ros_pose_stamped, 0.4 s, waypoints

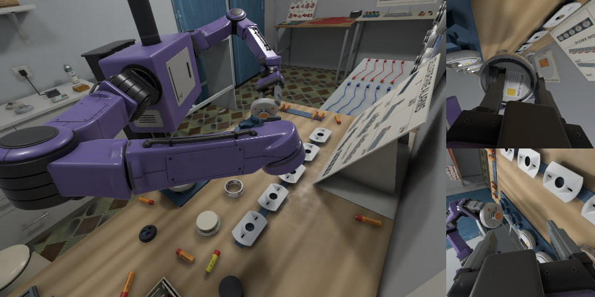R 444 -227 148, -1 82 -58, 4 -57 -82, 90. L 431 7 140, 0 -92 -38, 86 -20 46, 53. Base. Camera 435 -666 485, -23 75 -62, 97 19 -13
right_pose: {position: {x: 0.4439, y: -0.2267, z: 0.1479}, orientation: {x: -0.887, y: -0.020, z: -0.003, w: 0.461}}
right_gripper: {position: 0.0900}
left_pose: {position: {x: 0.4306, y: 0.0070, z: 0.1400}, orientation: {x: 0.722, y: 0.414, z: -0.278, w: 0.480}}
left_gripper: {position: 0.0530}
base: {forward: 0.0000, left: 0.0000, turn_left: 0.000}

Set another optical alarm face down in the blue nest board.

right_pose: {position: {x: 0.4511, y: -0.3350, z: 0.1421}, orientation: {x: -0.953, y: -0.029, z: 0.004, w: 0.303}}
left_pose: {position: {x: 0.4112, y: 0.0065, z: 0.1328}, orientation: {x: 0.792, y: 0.455, z: -0.205, w: 0.352}}
left_gripper: {position: 0.0437}
base: {forward: 0.0001, left: 0.0000, turn_left: 0.001}
